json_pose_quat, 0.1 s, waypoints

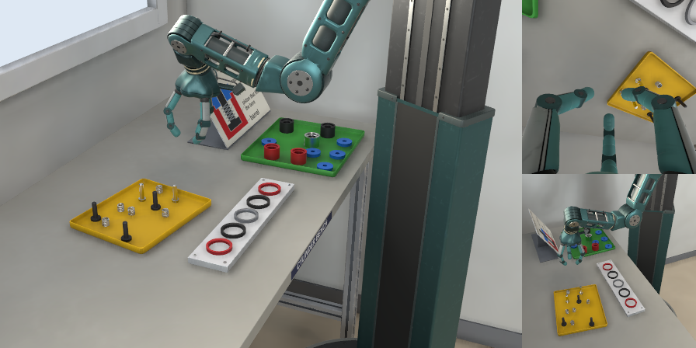R 272 -363 951, 18 -4 -98, 91 39 15, 48, tips 0 -34 152, 27 15 152, -27 15 152. Base. Camera 1043 892 1576, -55 -71 -45, -79 61 1
{"arm": {"position": [0.272, -0.363, 0.951], "rotation": [0.088, 0.552, 0.829, 0.032], "gripper": 0.048, "thumb": [0.000, -0.034, 0.152], "index": [0.027, 0.015, 0.152], "middle": [-0.027, 0.015, 0.152]}, "base": [0.000, 0.000, 0.000]}

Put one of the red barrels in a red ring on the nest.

{"arm": {"position": [0.194, -0.366, 0.941], "rotation": [0.073, 0.535, 0.842, 0.014], "gripper": 0.050, "thumb": [0.000, -0.033, 0.152], "index": [0.029, 0.017, 0.152], "middle": [-0.029, 0.017, 0.152]}}
